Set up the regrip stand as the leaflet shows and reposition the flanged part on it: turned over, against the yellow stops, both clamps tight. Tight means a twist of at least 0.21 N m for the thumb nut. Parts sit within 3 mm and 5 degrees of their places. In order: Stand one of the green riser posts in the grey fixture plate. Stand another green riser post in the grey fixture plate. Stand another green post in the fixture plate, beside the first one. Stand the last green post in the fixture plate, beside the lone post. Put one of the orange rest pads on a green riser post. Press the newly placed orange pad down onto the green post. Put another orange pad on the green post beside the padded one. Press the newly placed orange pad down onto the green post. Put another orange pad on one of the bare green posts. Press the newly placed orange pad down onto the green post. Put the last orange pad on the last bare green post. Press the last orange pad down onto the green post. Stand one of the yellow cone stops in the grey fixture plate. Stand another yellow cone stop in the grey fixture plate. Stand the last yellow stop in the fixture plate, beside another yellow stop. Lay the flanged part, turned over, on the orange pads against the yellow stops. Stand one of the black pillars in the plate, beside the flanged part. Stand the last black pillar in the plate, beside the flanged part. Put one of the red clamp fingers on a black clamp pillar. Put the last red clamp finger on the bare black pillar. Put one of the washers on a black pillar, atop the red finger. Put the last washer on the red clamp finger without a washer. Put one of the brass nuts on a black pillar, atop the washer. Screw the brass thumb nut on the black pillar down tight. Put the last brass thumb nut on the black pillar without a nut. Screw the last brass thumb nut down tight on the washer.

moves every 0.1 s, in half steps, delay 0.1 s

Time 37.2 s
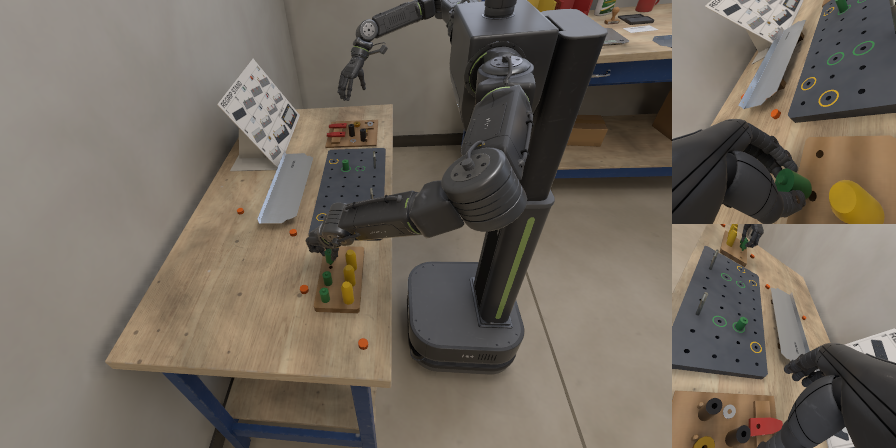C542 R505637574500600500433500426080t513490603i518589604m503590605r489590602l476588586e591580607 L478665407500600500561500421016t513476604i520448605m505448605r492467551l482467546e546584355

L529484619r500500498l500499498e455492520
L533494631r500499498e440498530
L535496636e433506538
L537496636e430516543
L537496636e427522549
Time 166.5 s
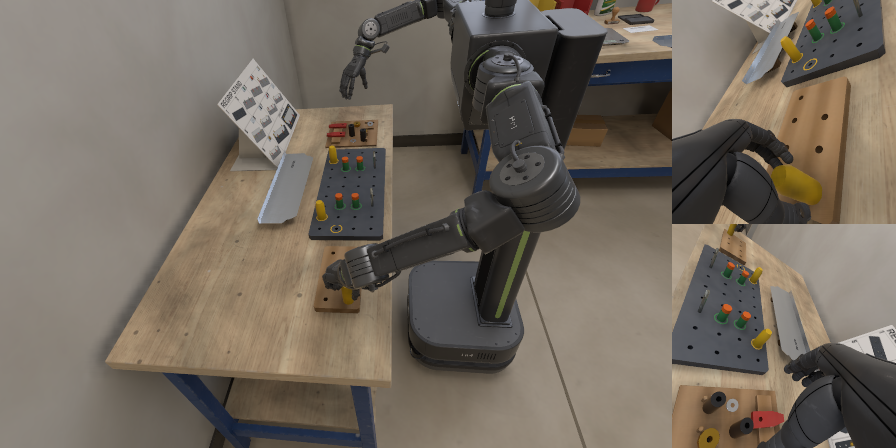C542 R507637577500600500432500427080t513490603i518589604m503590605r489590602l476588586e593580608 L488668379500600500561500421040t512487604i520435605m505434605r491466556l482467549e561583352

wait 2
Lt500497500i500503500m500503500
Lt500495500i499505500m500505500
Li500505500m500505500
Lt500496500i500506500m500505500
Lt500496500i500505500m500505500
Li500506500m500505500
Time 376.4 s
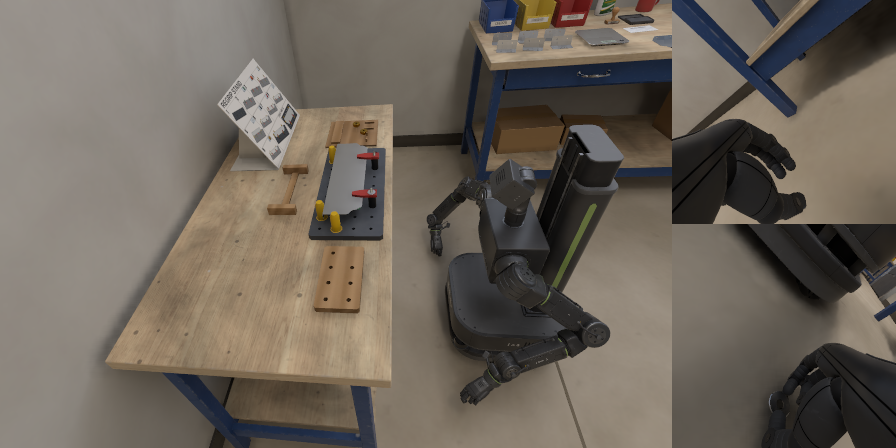C542 R605894599500600500498500400010t514523591i515554592m506537557r492534551l483533546e637787607 L584856386484598493591517538022t513478604i520443605m505443605r492466555l482467550e682794412

R500448500m500500498r500500498
R500452500
R500468500
Rt500504498i501495498m500501499r500501499l500501499
Rt500502499i500496499
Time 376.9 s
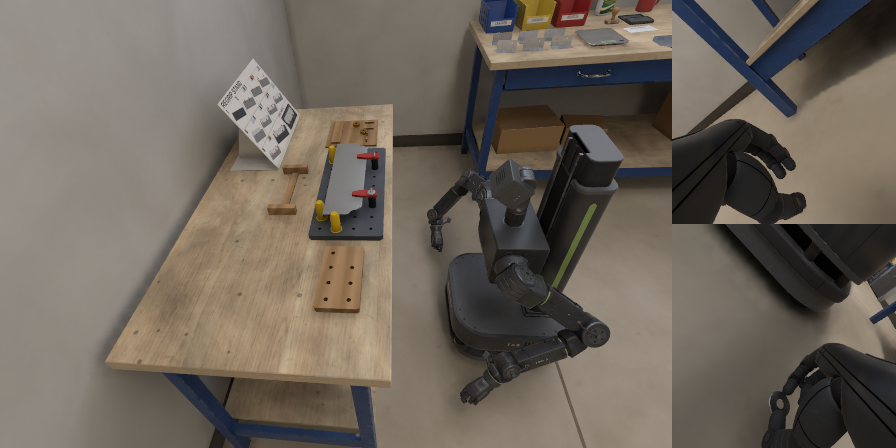C542 R605886599499600500498500400010t514523591i515554592m506537554r492533549l482533544e639779611 L584856386484598493591517538022t513478604i520443605m505443605r492466555l482467550e682794412

Rm500500501r500502500l500501500
Rm500499503r500501501l500500501
Ri501497498r500500502l500500502
R500496500 L500496500
R500490500e496488501 L500490500e500490500
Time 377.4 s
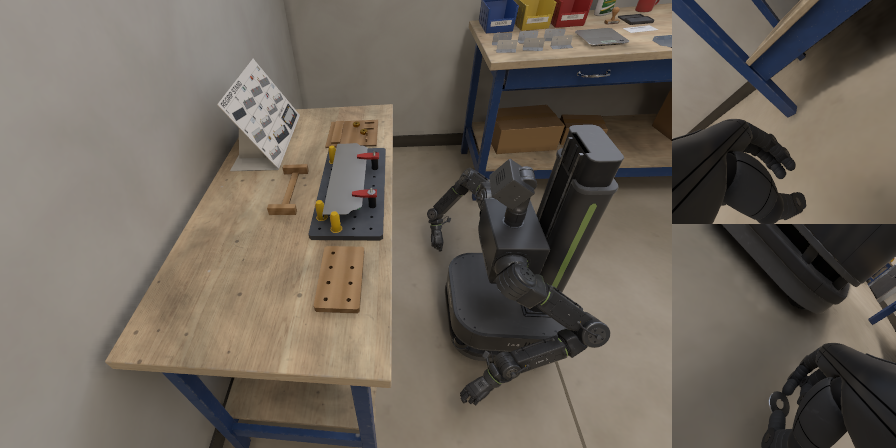C542 R605884599500600500498500400010t514523591i514554592m506537555r492535549l482534544e639778611 L584856386484598493591517538022t513478604i520443605m505443605r492466555l482467550e682794412

R500480500e496478501 L500480500e500480500
R500470500e496468501 L500472500e500470500
R500460500e498460500 L500462500e500462500
R500452498e500452500 L500454500e500452500
R500442498e500444500 L500444500e500446498
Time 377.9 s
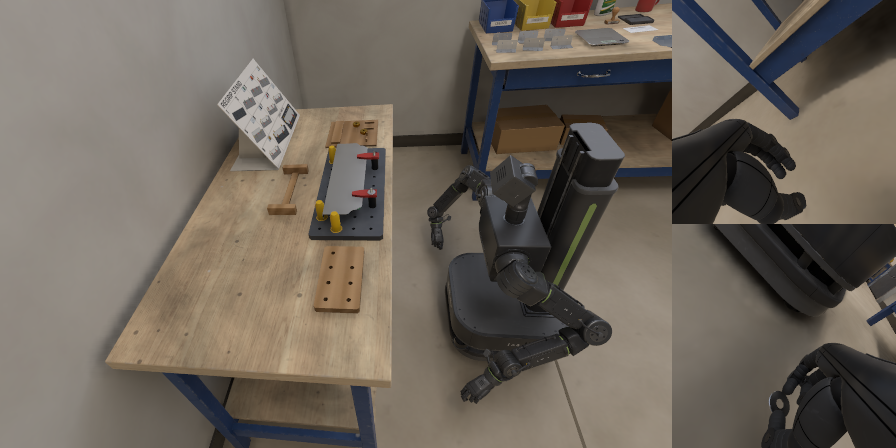C542 R605880599500600500498500400010t514523591i515554591m506537556r492535550l482534546e638774611 L584851386484598493591517538022t513478604i520443605m505443605r492466555l482467550e682789412

R500434500e502438502 L500436500e502440498
R500432500e502436502 L500434498e502440498
R500434500e502438502 L500436498e502440498
R500440500e500442500 L500442500e500444498
R500444500e500446500 L500446500e500446500
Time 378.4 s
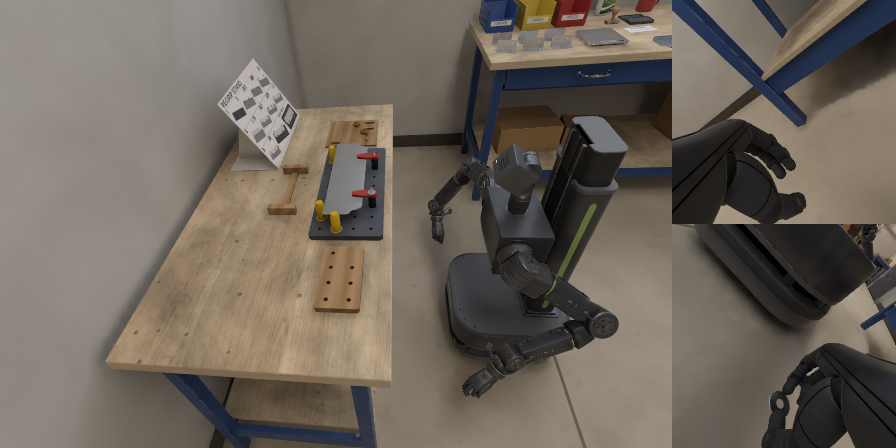C542 R605867599500600500498500400010t514523591i515554591m506537556r492535550l482534546e639761612 L584839386484598493591517538022t513478604i520443605m505443605r492466555l482467550e683778411

R500448500e498448500 L500450500e500448500
R500446500e500448500 L500448500e500448500
R500448500e500448500 L500448500e500448500
R500448500e500450500 L500448500e500448500
R500450498e498450500 L500450500e500448500
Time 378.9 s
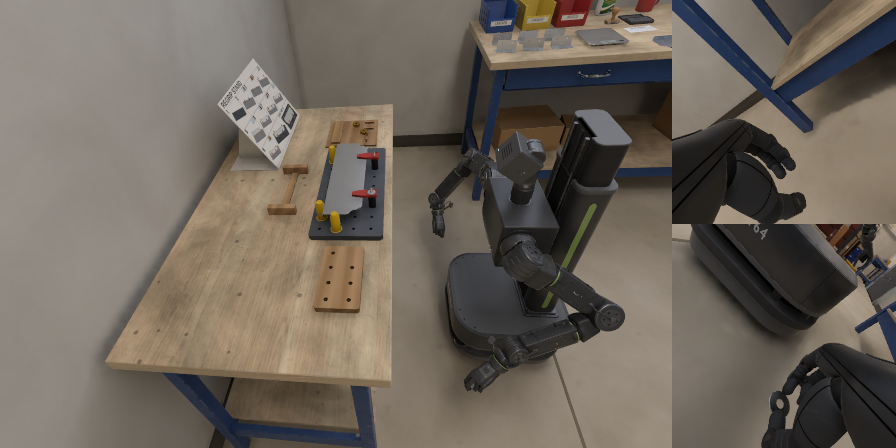C542 R605857599500600500498500400010t514523591i515554591m506537556r492535550l482534546e639750612 L584829386484598493591517538022t513478604i520443605m505443605r492466555l482467550e683766411

R500448498e498450500 L500450500e498448500
R500444500e500446500 L500448500e500446500
R500444500e500446500 L498446498e500446500
R500446500e500448500 L500446498e500446500
R500448500e500448500 L500448498e500448500
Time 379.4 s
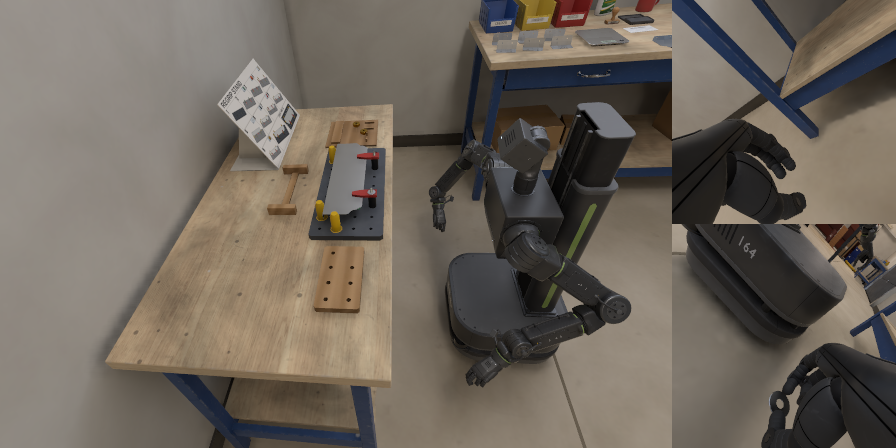C542 R605846599500600500498500400010t514523591i515554591m506537556r492535550l482534546e639739612 L584817386484598493591517538022t513478604i520443605m505443605r492466555l482467550e683756411

R500448500e500450500 L500450500e500448500
R500446500e500448500 L500450500e500448500
R500446500e500448500 L500450500e500448500
R500448500e500450500 L500450500e500448500
R500446500e500448500 L500446500e500448500
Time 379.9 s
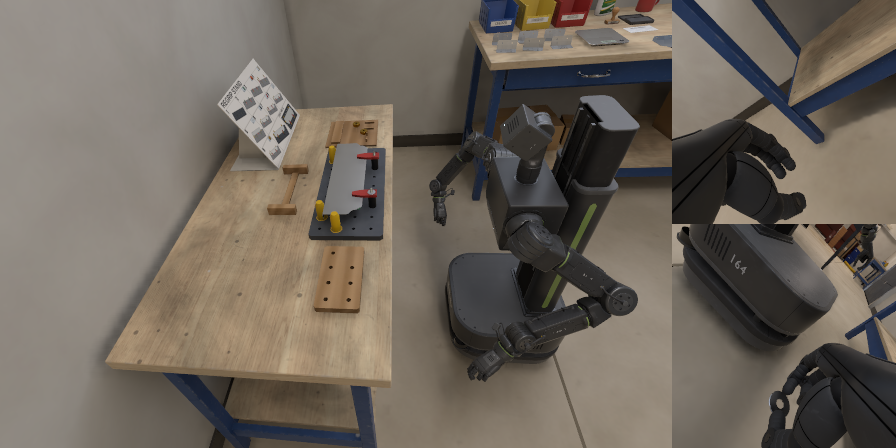C542 R605835599500600500498500400010t514523591i515554591m506537556r492535550l482534546e639729612 L584806386484598493591517538022t513478604i520443605m505443605r492466555l482467550e683745411

R500446498e500448500 L500446500e500448500
R500448498e500448500 L500448498e500448500
R500448498e500448500 L500448498e500448500
R500450500e498450500 L500452498e498450500
R500448500e500450500 L498450500e500450500
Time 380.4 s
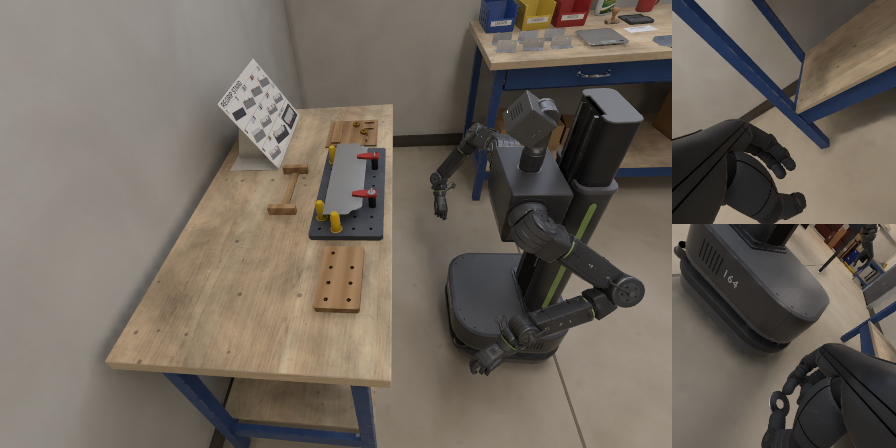C542 R605825599500600500498500400010t514523591i515554591m506537556r492535550l482534546e639718612 L584796386484598493591517538022t513478604i520443605m505443605r492466555l482467550e683734411

R500448500e500450500 L498450500e500450500
R500448500e500450500 L500450500e500450500
R500448500e500450500 L500450500e500448500
R500448500e498450500 L500450500e500448502
R500446500e500446500 L500446500e500446500
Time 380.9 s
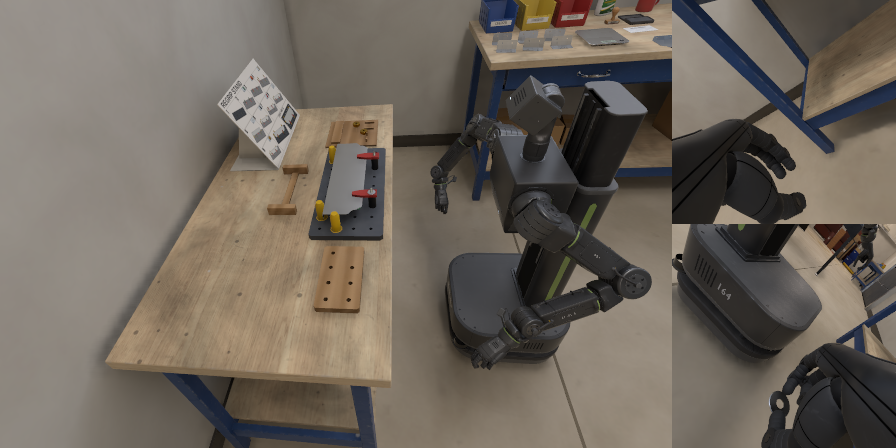C542 R605814599500600500498500400010t514523591i515554591m506537556r492535550l482534546e639707612 L584785386484598493591517538022t513478604i520443605m505443605r492466555l482467550e683724411

R500446498e500448500 L500448498e500448500
R500448498e500448500 L500450498e500448500
R500452500e498452498 L500454498e498450502
R500458500e497458496 L500460500e498452504
R500466500e497468496 L500468500e498462504
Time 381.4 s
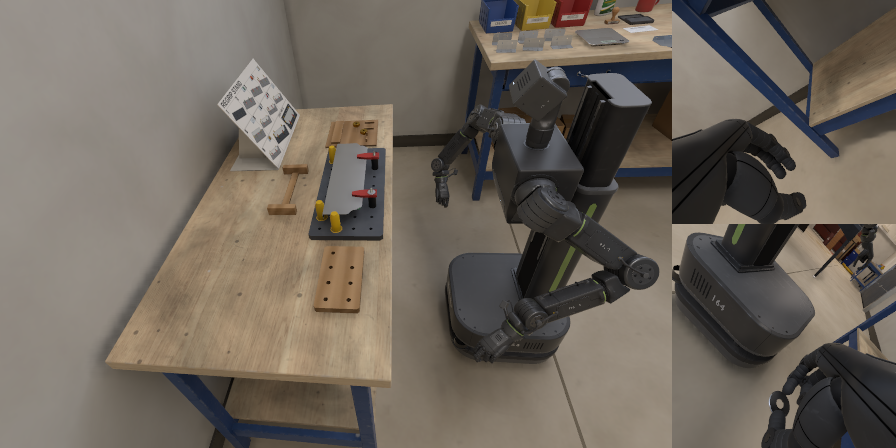C542 R605803599500600500498500400010t514523591i515554591m506537556r492535550l482534546e639697612 L584775386484598493591517538022t513478604i520443605m505443605r492466555l482467550e682713411

R500476500 L500478500e498474502
hold
L500494498
hold
hold
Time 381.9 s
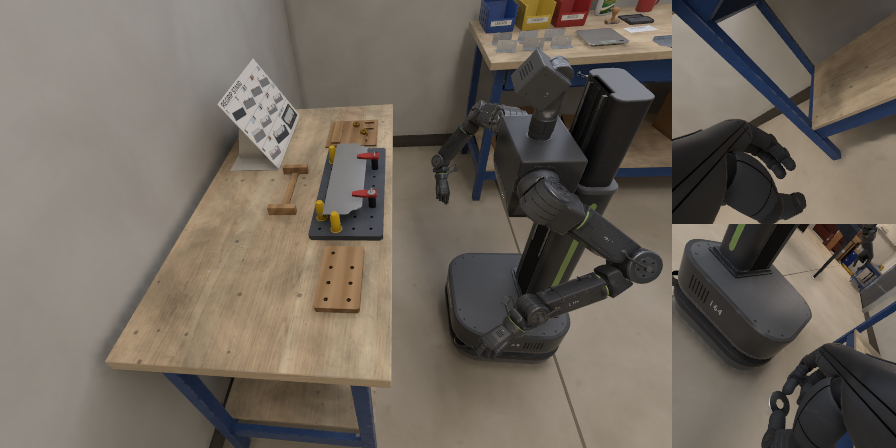C542 R605799599500600500498500400010t514523591i515554591m506537556r492535550l482534546e638693611 L584770386484598493591517538022t513478604i520443605m505443605r492466555l482467550e682708412

hold
R500496498 L500498500
R500492498e500494500 L500492500e500494500
R500484498e500486500 L500486500e500486500
R500474500e500476500 L500476500e500476500
R500466500e498466500 L500468498e500466500
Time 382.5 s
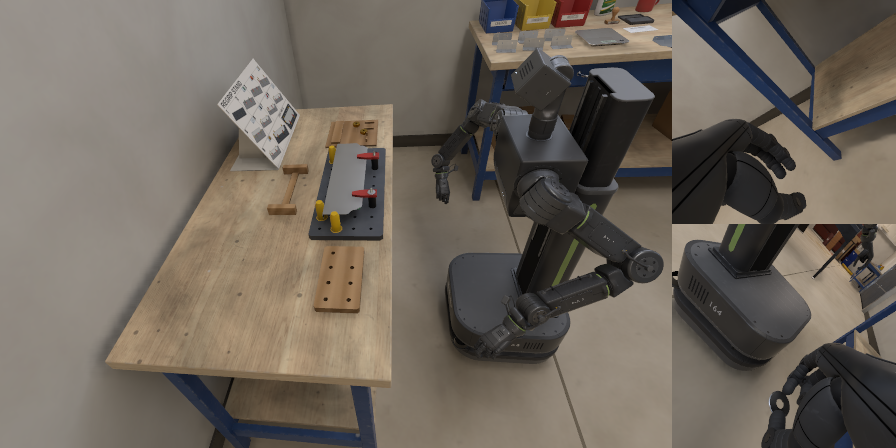C542 R605798599500600500498500400010t514523591i515554591m506537556r492535550l482534546e639691611 L584769386484598493591517538022t513478604i520443605m505443605r492466555l482467550e682707412

R500456500e498458500 L500458498e500456500
R500448500e500450500 L500450498e500450500
R498438500e502442502 L500440500e500444498
R500434498e504436502 L500436500e502442498
R500434498e502438502 L500436500e502442498
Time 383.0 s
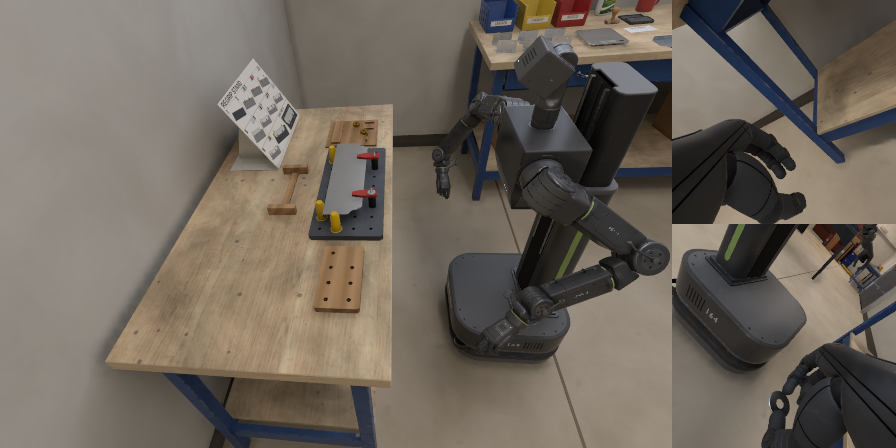C542 R605789599500600500498500400010t514523591i515554591m506537556r492535550l482534546e639682611 L584760386484598493591517538022t513478604i520443605m505443605r492466555l482467550e682698412

R500440500e500442502 L500442498e500444498
R500444500e500446500 L498446498e500446500
R500446500e498448500 L498446498e500446500
R500444498e500446500 L498446500e500446500
R500442498e500444500 L500444500e500444500
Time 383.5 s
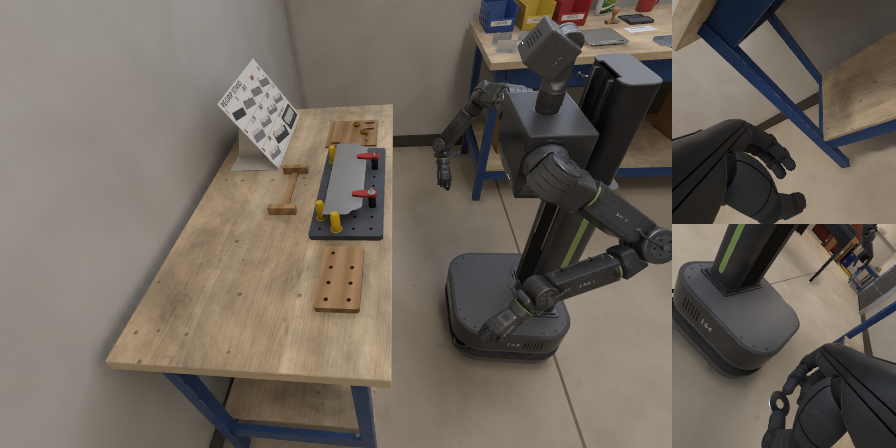C542 R605777599500600500498500400010t514523591i515554591m506537556r492535550l482534546e639670612 L584748386484598493591517538022t513478604i520443605m505443605r492466555l482467550e682687411

R500442498e500442500 L500442500e500442500
R500440500e500442500 L500442498e500442500
R500442500e500444500 L500444498e500442500
R500442500e500444500 L500444498e500442500
R500444498e498446500 L500444500e500444500
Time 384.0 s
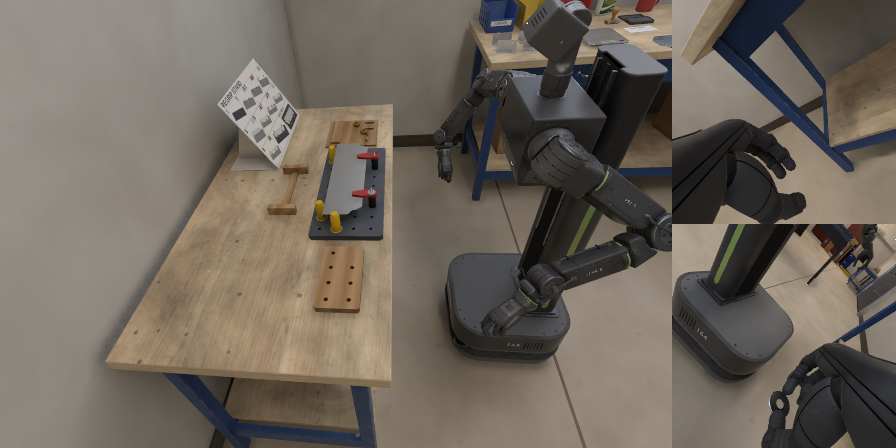C542 R605765599500600500498500400010t514523591i515554591m506537556r492535550l482534546e639658612 L584736386484598493591517538022t513478604i520443605m505443605r492466555l482467550e682675411

R500444498e498446500 L500446500e500446500
R500446498e498448500 L500448500e500446500
R500444500e500446500 L500446498e500446500
R498444500e500446500 L500446498e500446500
R500444500e500448500 L500446498e500446500
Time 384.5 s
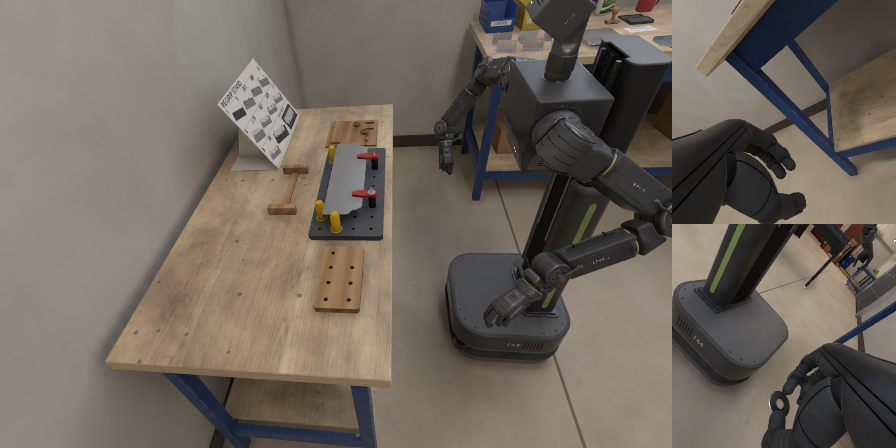C542 R605754599500600500498500400010t514523591i515554591m506537556r492535550l482534546e639647612 L584725386484598493591517538022t513478604i520443605m505443605r492466555l482467550e682664411

R500444498e500446500 L500444500e500446500
R500446498e500446500 L500446500e500446500
R500448498t501502499i500497499m500500501e498448500 L500448498e500448500
R500448500e498450500 L500452498e498450500
R500448500e500450500 L498450498e500448500
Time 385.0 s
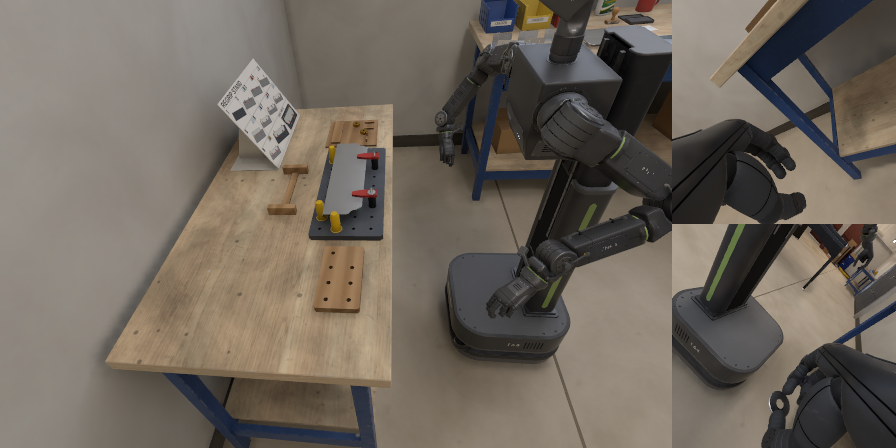C542 R605742599500600500498500400010t515523591i515554591m506537556r492535550l482534546e639636612 L584714386484598493591517538022t513478604i520443605m505443605r492466555l482467550e683652411

R498446500e500448500 L498448500e500448500
R500446498e500448500 L500446500e500446500
R500446498e500448500 L500448498e500446500
R500444498e500446500 L500446498e500446500
R500446498e500448500 L500448498e500446500
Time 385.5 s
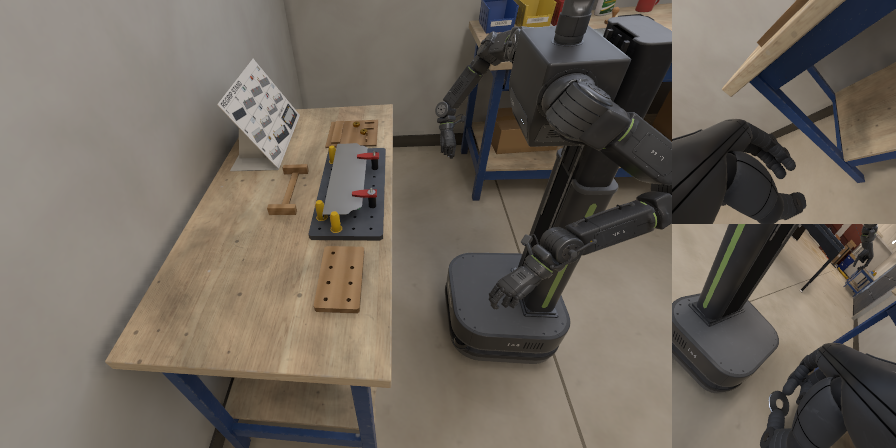C542 R605732599500600500498500400010t515523591i515554592m506537557r492535550l482534546e639625612 L584703386484598493591517538022t513478604i520443605m505443605r492466555l482467550e683642411

R500444500e500446500 L500446498e500446500
R500446500e500448500 L500448498e500446500
R500444500e500446500 L500446498e500446500
R500448498e498450500 L500448500e500448502
R500452498e498454498 L500454500e498450502
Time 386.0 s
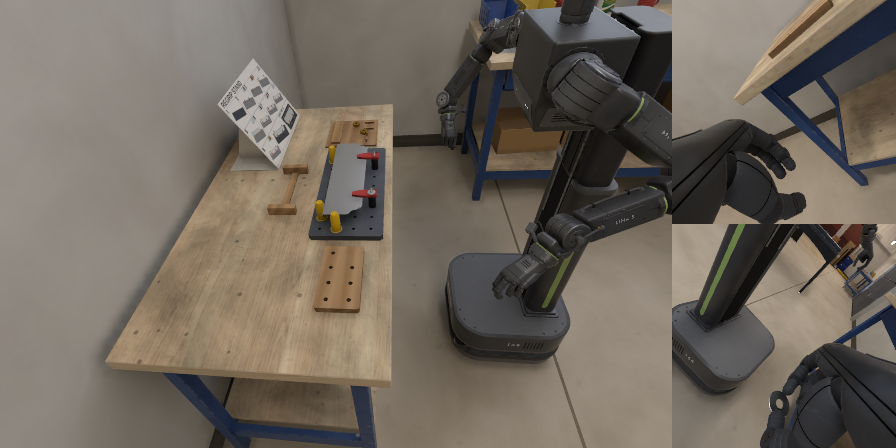C542 R605721599500600500498500400010t515523591i515554592m506537557r492535550l482534546e639614612 L584692386484598493591517538022t513478604i520443605m505443605r492466555l482467550e683631411

R500462498e497462496 L498462500e496456503
R500470500e497472496 L498472498e498466502
R500480498 L500482498
hold
hold
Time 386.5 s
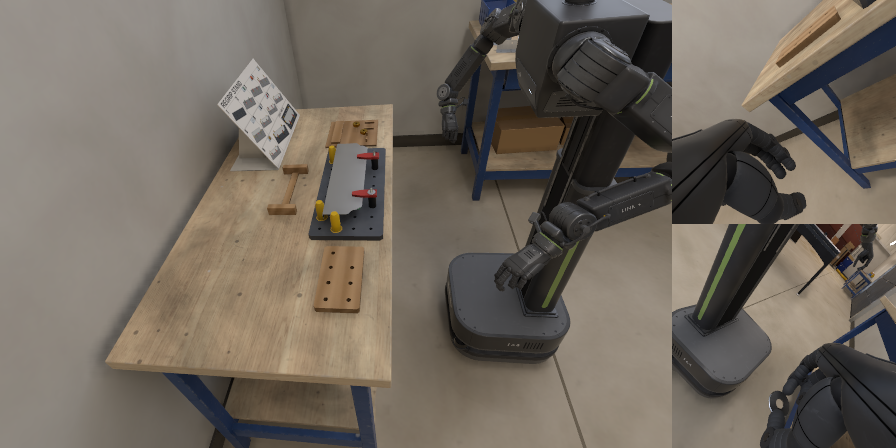C542 R605713599500600500498500400010t515523591i515554592m506537557r492535550l482534546e638607611 L584685386484598493591517538022t513478604i520443605m505443605r492466555l482467550e682622412

hold
hold
R486466496
R475432493500502500500
R463400489
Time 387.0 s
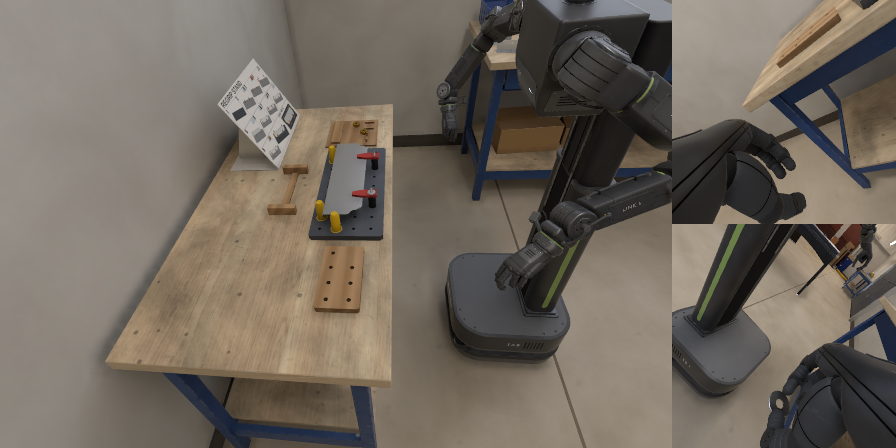C542 R605712599500600500498500400010t515523591i515554592m506537557r492535550l482534546e639606611 L584684386484598493591517538022t513478604i520443605m505443605r492466555l482467550e682622412

R457386486500504500500
R455378486500504500500t499503499i501496499
R454376484498506500500i501495498m500500499
R450376481t499504499m500500498r499501499l500500499
R447380477498506500500i501494497r499501498
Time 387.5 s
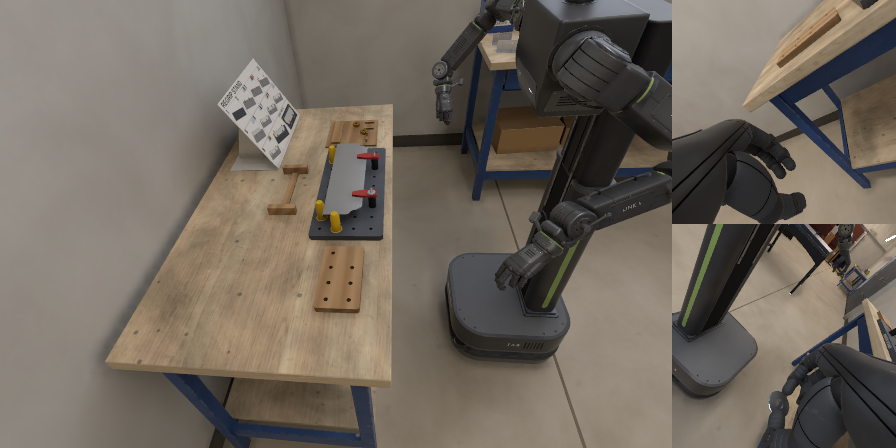C542 R595687596499600500495500400010t515523591i515554592m506537557r492535550l482534546e641589615 L584684386484598493591517538022t513478604i520443605m505443605r492466555l482467550e682622412

R438386468t500505498m500500498l500501498
R431394459500506498500m500500498r500501498
R422406449
R417416443498506500500
R410426436t500506497i501495498m500501499r500500499l500500499
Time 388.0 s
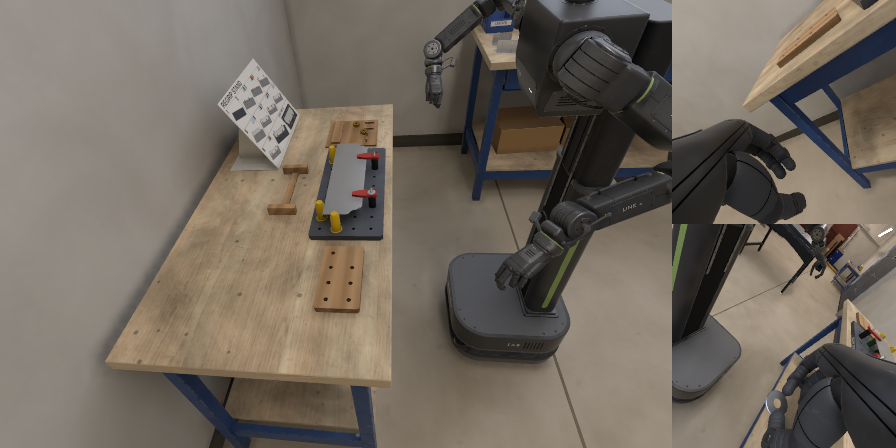C542 R582665589500600501492501400009t515523591i515553591m506537554r491536548l482535544e642581616 L584684386484598493591517538022t513478604i520443605m505443605r492466555l482467550e682622412

R406434431498504500500t500505498
R404440429500504500500t500506497
R405444427500506500500t500505498
R410450430i500496498m500500501r500500501l501500501e429562485
R421456439500504502500t500504498e432548483
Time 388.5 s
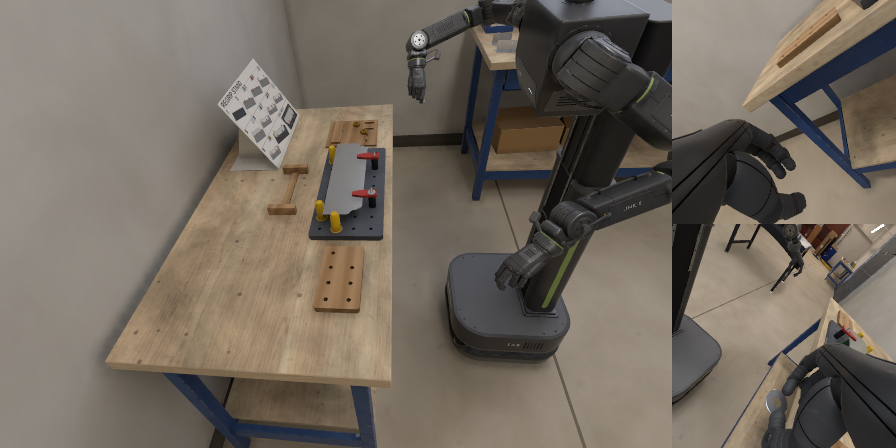C542 R565654576501600500489500401009t515523591i515553591m506538553r491536547l481535543e633592615 L584684386484598493591517538022t513478604i520443605m505443605r492466555l482467550e682622412

R447468457
Rt500505498i501495498
R491492491500502500500t500503499i501497499
Rm500499502r500499501l500499501
Rr500499502l500499502
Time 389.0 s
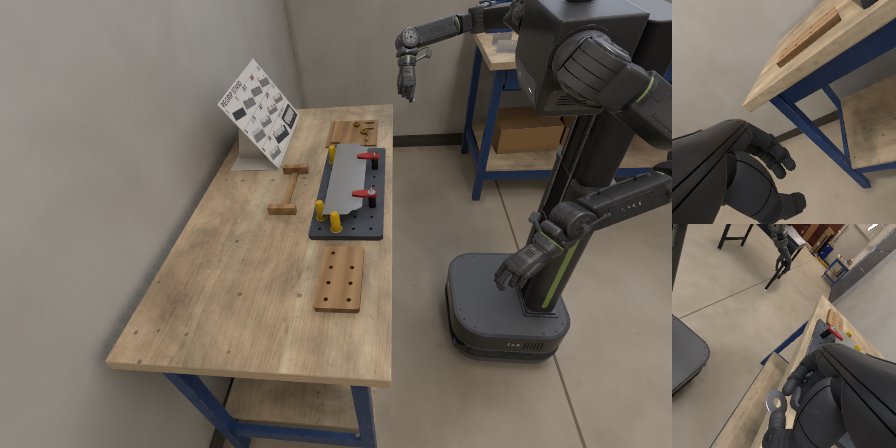C542 R554648568500600500487500401009t514524591i515553591m506538554r492536548l482535544e624599613 L584684386484599493591517538022t513478604i520443605m505443605r492466555l482467550e682622412

Ri500497499m500499502
B503501500
B513504500
B526508500
B538512501
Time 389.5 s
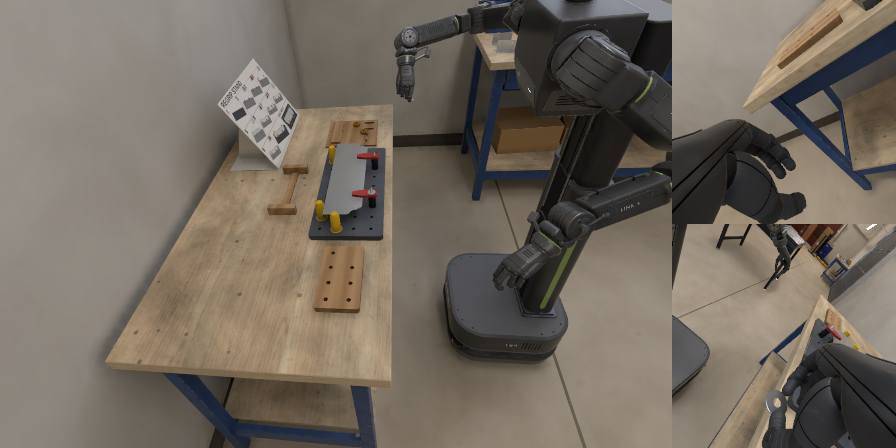C542 R552647568500600500487500401009t514524591i515553592m506537556r492535550l482534546e622599612 L582684386484598493591518538022t513478604i520443605m505443605r492466555l482467550e680622411

B548515501
B554517501
B556518501
B554517501
B548515501
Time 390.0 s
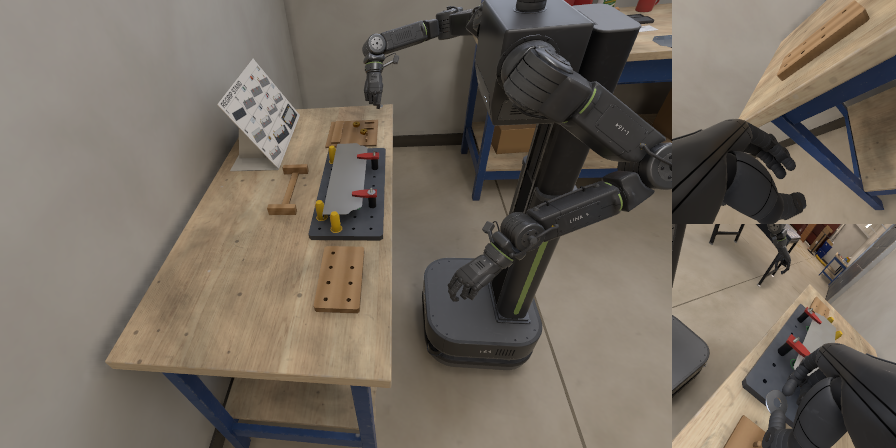C542 R521648562501600500487500401009t514524591i515553592m506537556r492535550l482534546e595599608 L553684381485599493591517538022t513478604i520443605m505443605r492466555l482467550e654622407

B539512501
B527509500
B514504500
hold
R508498501500500502500
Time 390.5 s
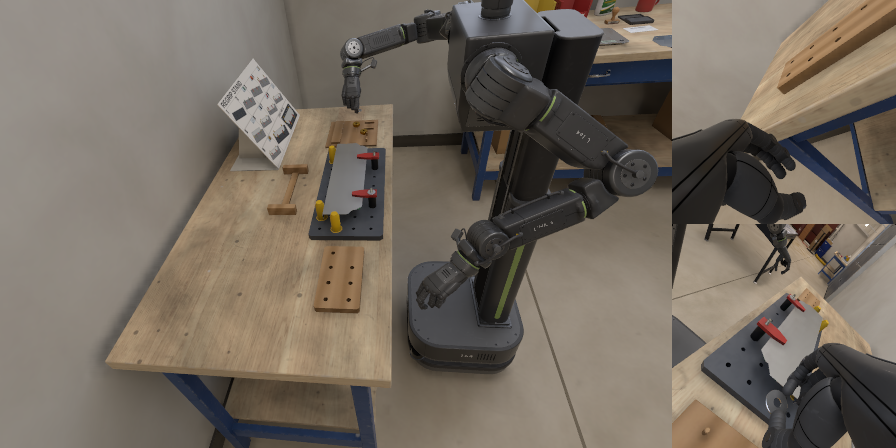C542 R505648559501600500487500401009t514524591i515553592m506537556r492535550l482534546e576598604 L537685377485599493591517538022t513478604i520443605m505443605r492466555l482467550e635621404

hold
hold
hold
R498500498
hold
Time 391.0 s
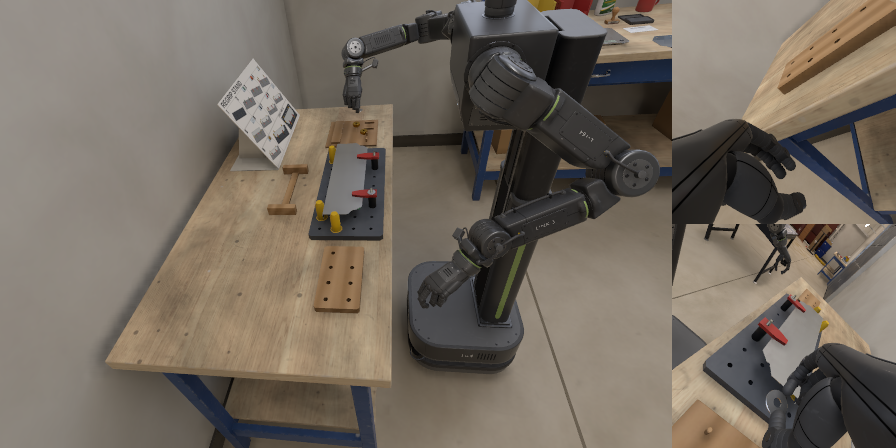C542 R506648559500600500487500401009t514524591i515553592m506537556r492535550l482534546e576599604 L537684378484599493591517538022t513478604i520443605m505443605r492466555l482467550e635622404

hold
R508500469
R512502437
R516504407
R520504392
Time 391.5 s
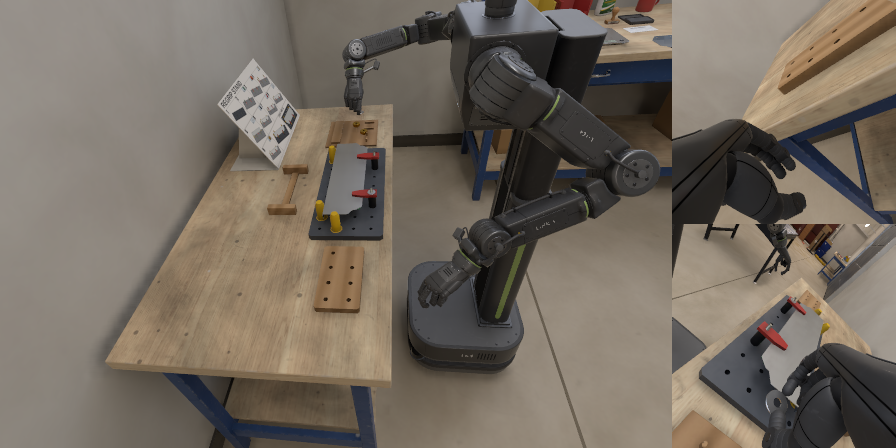C542 R507648556500600500487500401009t514524591i515553592m506537556r492535550l482534546e575599604 L537684378484598493591517538022t513478604i520443605m505443605r492466555l482467550e635622404

R521504386
R523504382
R521504382m500500501
R521504384t501504498i501496498
R521508388t501503499m500501500
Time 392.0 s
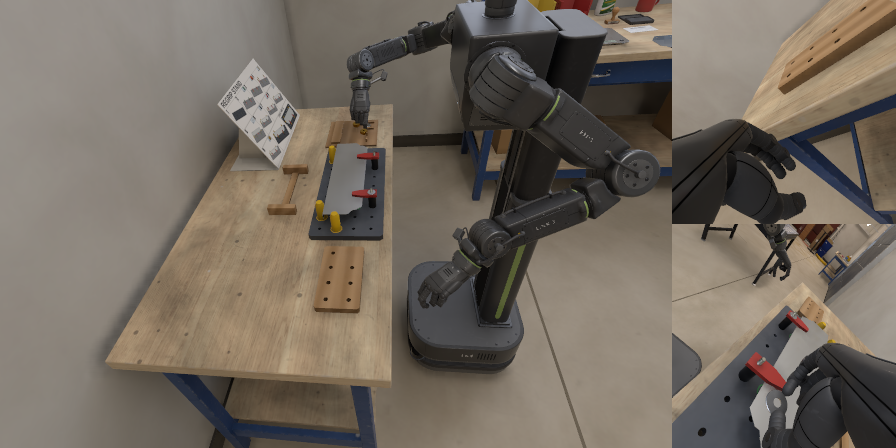C542 R511650530500600500487500401009t514524591i515553592m506537557r492535550l482534546e569606600 L537684378484598493591517538022t513478604i520443605m505443605r492466555l482467550e635622404

R521514398i500497499
R516528421i500497499
R511540447
R508550473
R504550488500500502500t500503499
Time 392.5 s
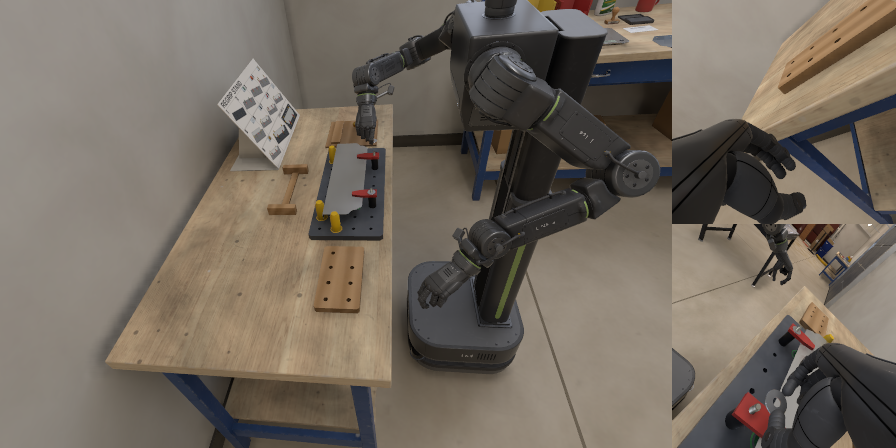C542 R514655513500600500487500401009t515523591i515553592m506537556r492535550l482534546e562615593 L537684378484599493591517538022t513478604i520443605m505443605r492466555l482467550e635622404

R502538496m500499500
hold
Rr500500501
hold
hold
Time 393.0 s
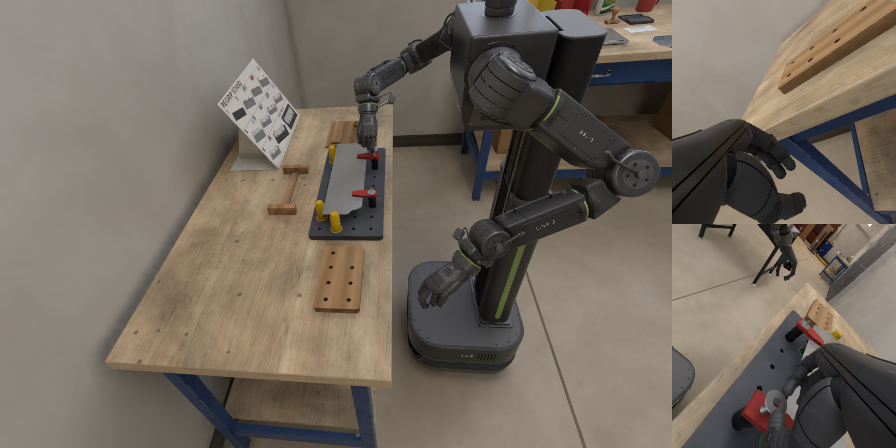C542 R514661512500600500487500401009t515523591i515553592m506537556r492535551l482534546e563618592 L537684378484599493591517538022t513478604i520443605m505443605r492466555l482467550e635622404

R500506500
R500512500
hold
hold
hold
hold
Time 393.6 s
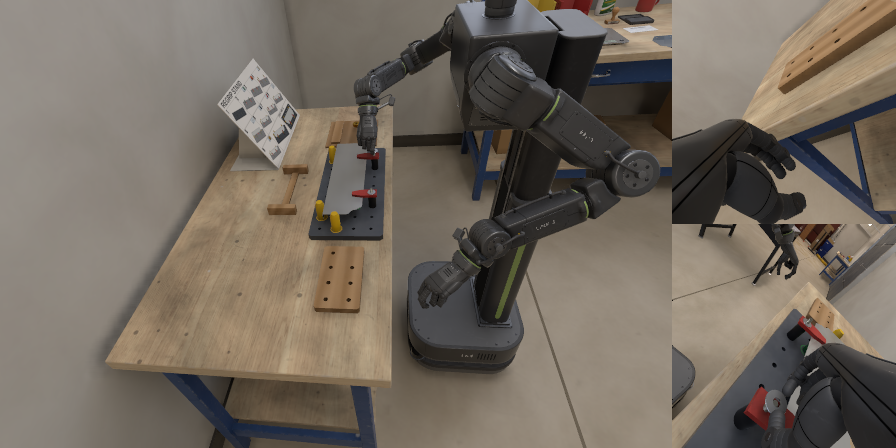C542 R514662512500600500487500401009t515523591i515553592m506537556r492535551l482534546e563619592 L537684378484599493591517538022t513478604i520443605m505443605r492466555l482467550e635622404

R500502500
R500506500
R500512500
R502514500
R502516500
R502516498
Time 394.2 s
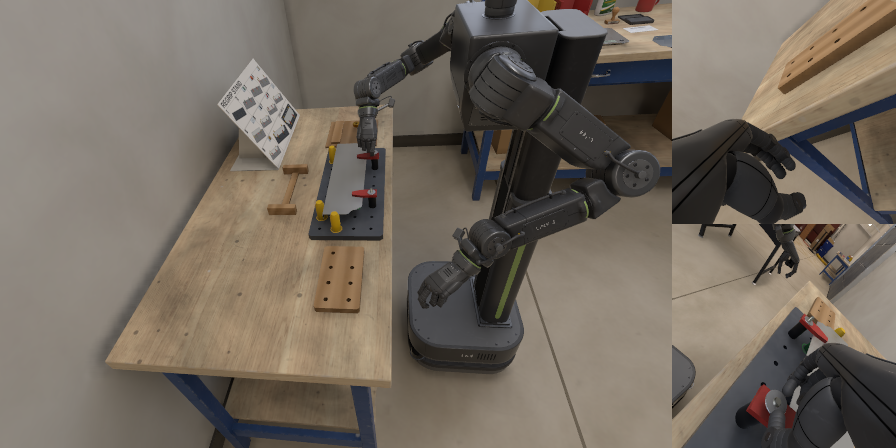C542 R514664512500600500487500401009t515523591i515553592m506537556r492535551l482534546e563620592 L537684378484599493591517538022t513478604i520443605m505443605r492466555l482467550e635622404

R502514498
hold
hold
R500500500
hold
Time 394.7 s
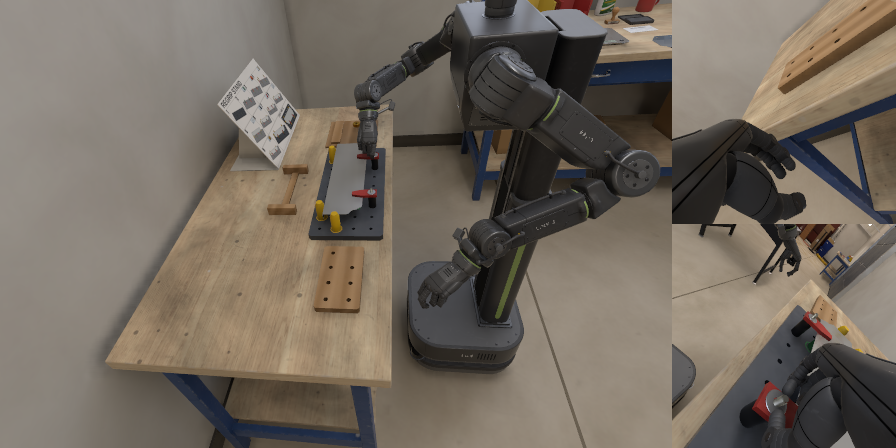C542 R514666512500600500487500401009t515523591i515553592m506537556r492535551l482534546e563620591 L537684378484599493591517538022t513478604i520443605m505443605r492466555l482467550e635622404

hold
Rt500501499i500499499
Rt499500500i500499500
Rt500499500i500501500
Rt500498500i500502500
Rt500497500i500503500
Rt500496500i500504500
Rt499494500i499508500m500500502r500500502l500500501
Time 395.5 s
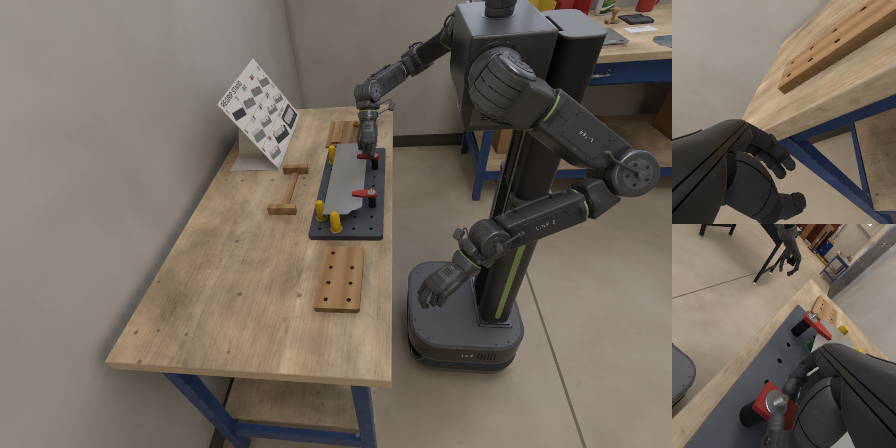C542 R514666512500600500487500401012t514521591i515556592m506537556r492535551l482534546e563620591 L537684378484599493591517538022t513478604i520443605m505443605r492466555l482467550e635622404

Rm500500504r500499502
Rm500500504r500499503l500500501
Rm500500503l500500501
Rm500500502r500500502l500500501
Rl500500501
R502490500r500500501l501499503
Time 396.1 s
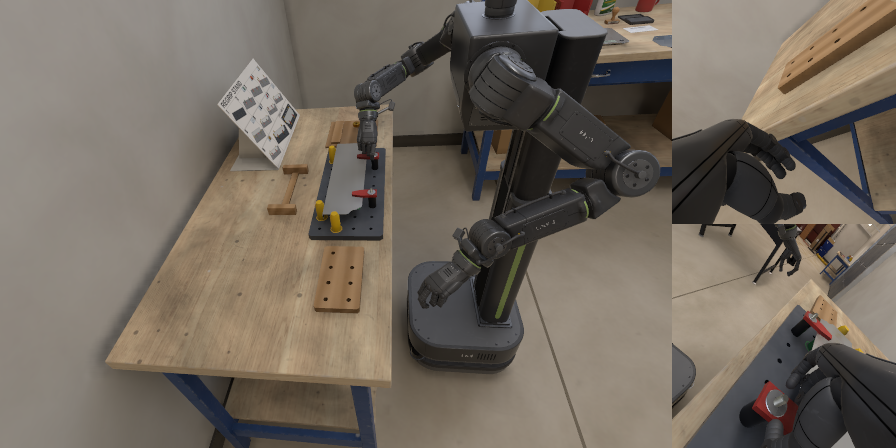C542 R514666512500600500487500401021t514516591i514563592m506536561r492534555l482534547e563620591 L537684378484599493591517538022t513478604i520443605m505443605r492466555l482467550e635622404

R502472500
R502458500l500500501
R500452500l500500501
R500458500
hold
